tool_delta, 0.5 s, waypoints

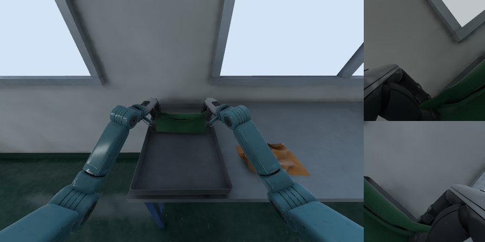R 110 366 501, -22 85 48, -17 -52 84, 5, tips 16 28 125, 20 48 125, 5 47 125. L -118 364 500, 22 85 48, -16 52 -84, 4, tips 16 -29 126, 22 -48 125, 2 -47 126. Base. Head 0 40. Camera 500, 0 64 77, 100 0 0

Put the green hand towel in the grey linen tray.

R509434513493496501495t500520495i499489496m499495498 L507568513508497499496t500477493i498510496m502505498
